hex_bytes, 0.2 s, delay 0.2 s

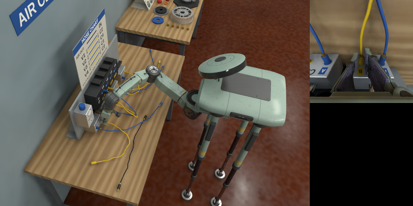R -266 1476 1082, -28 96 8, -26 0 -97, 15. Base. Camera 1528, 3 76 64, 100 -4 0

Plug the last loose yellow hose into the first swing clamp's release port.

82D8007F1800800800FFF800800800
